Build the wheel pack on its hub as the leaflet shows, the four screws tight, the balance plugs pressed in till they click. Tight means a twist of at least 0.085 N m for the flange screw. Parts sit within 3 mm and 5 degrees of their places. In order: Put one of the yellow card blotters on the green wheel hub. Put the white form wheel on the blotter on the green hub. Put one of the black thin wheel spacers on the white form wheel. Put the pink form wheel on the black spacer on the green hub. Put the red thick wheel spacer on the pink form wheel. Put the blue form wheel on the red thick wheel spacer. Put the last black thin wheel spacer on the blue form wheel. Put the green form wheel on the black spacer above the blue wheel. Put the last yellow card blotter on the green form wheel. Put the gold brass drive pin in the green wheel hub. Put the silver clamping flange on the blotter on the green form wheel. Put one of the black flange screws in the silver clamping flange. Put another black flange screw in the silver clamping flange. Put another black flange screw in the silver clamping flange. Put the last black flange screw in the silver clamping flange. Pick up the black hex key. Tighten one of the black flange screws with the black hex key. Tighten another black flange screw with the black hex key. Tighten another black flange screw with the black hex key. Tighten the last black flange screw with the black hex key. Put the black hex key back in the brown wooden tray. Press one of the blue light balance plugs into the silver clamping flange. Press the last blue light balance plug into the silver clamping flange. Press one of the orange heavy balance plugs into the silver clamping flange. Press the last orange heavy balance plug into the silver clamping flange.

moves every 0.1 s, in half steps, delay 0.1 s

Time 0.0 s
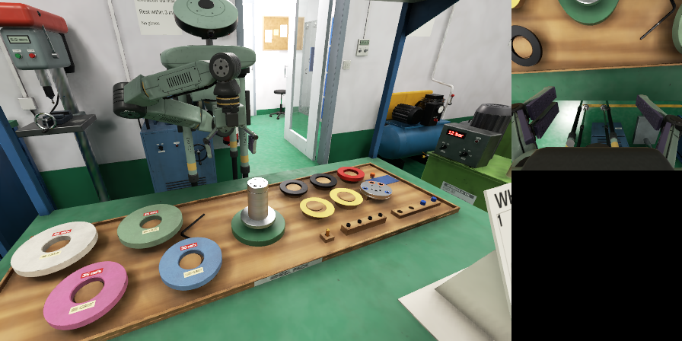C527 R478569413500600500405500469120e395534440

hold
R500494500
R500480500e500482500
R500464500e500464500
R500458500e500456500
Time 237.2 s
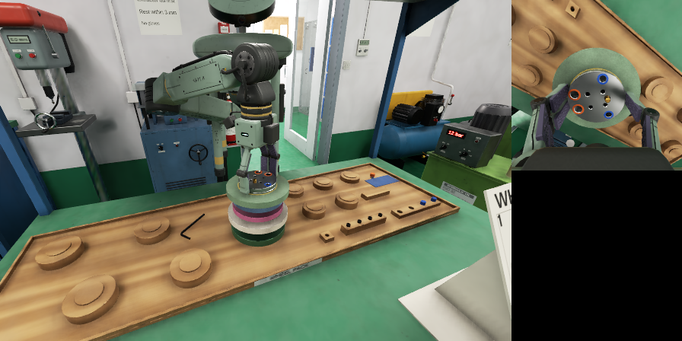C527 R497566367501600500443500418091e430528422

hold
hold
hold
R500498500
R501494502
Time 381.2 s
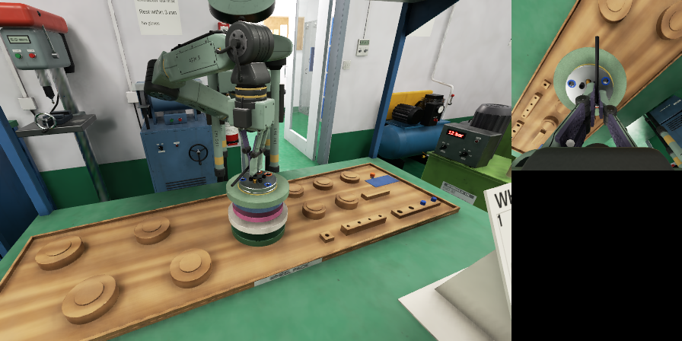C527 R495558369500600499416500554004e430518428

R497508505500570500500e495500504
R498506507500570500500e496508498
R500506506503570500500
R500504506503570500500
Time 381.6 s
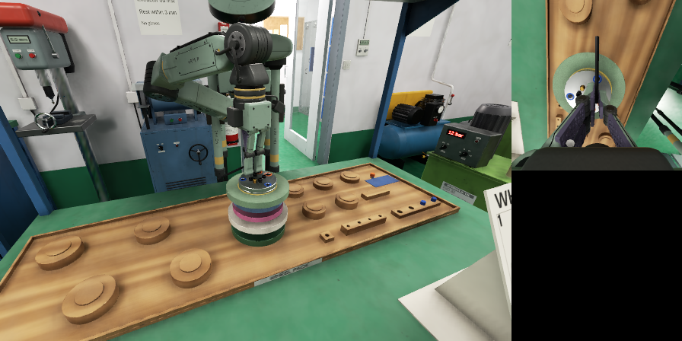C527 R494558370500600499452501588004e428519429

R500504506502572499500e497500503
R500504506500574500500
R500500497500480500500e503494500
hold
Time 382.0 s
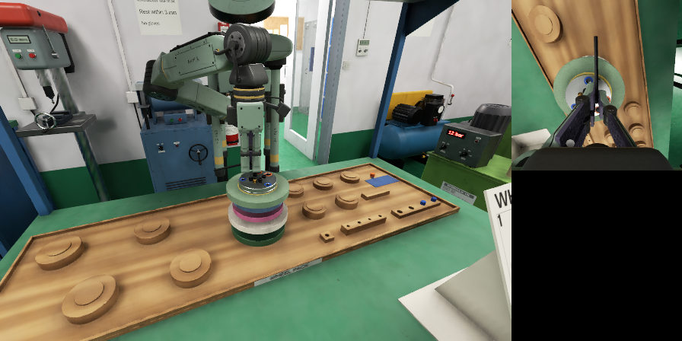C527 R494558371499600500500500600004e428518430

hold
hold
hold
R500500500500504500500
R500500500500516500500
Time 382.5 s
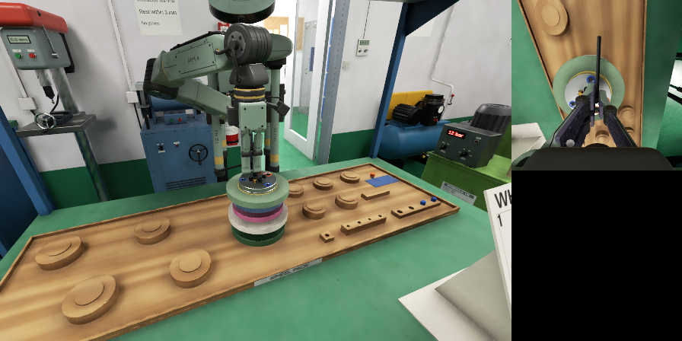C527 R494558370499600500479500598004e429517430

R500500503500522500500e499506498
R500500500500514500500
R500500500
R500494500e498510494
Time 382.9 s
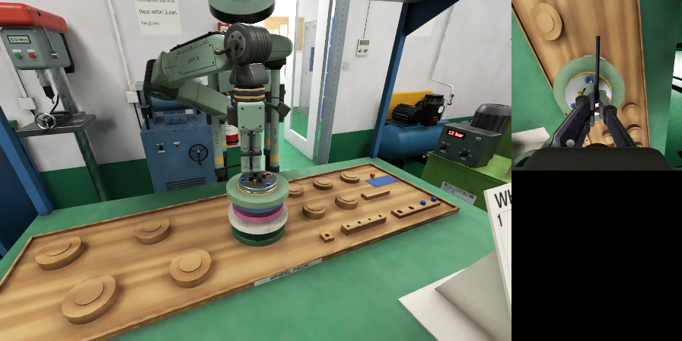C527 R494558371499600500490500599004e429518429

R500490500e498514491
R500490500
R500490500
R500490500
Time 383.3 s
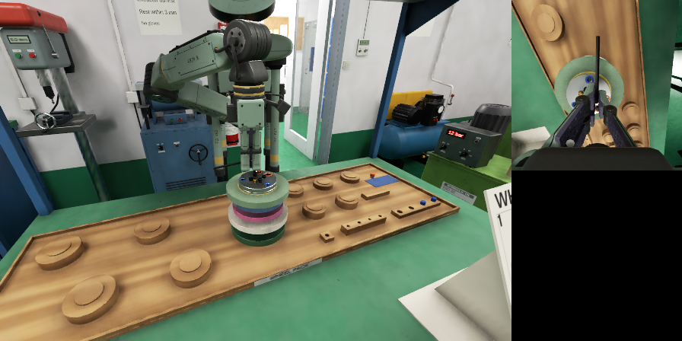C527 R494557371499600500490500600004e428519428

R500492500
R500496500
hold
hold
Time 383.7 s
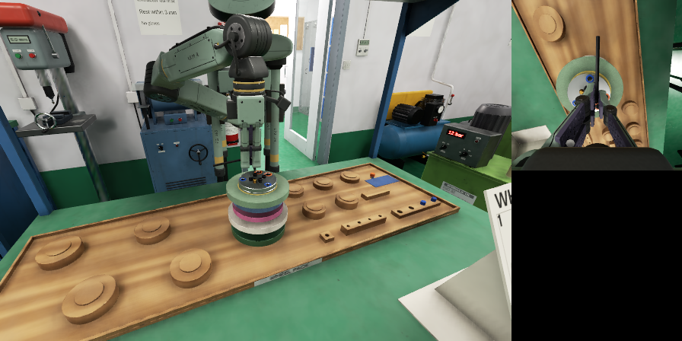C527 R494555370499600500490500600004e429519428

hold
R500506500
R500512500
R500514500
R500512500
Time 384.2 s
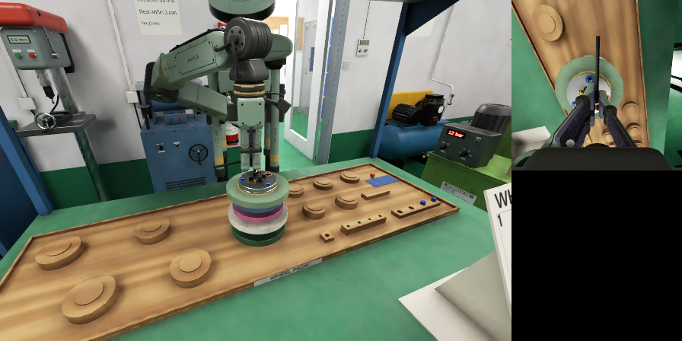C527 R494557370499600500490500600004e429519428

R500510500
R500506500
hold
hold
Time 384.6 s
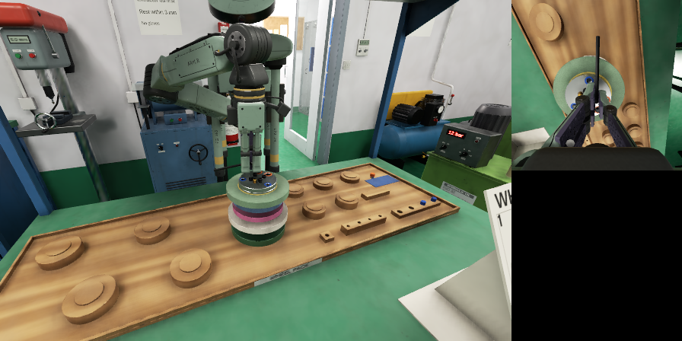C527 R494558371499600500490500600004e428520428

hold
R503502500
R506502500
hold
R506500500
R508500501
hold
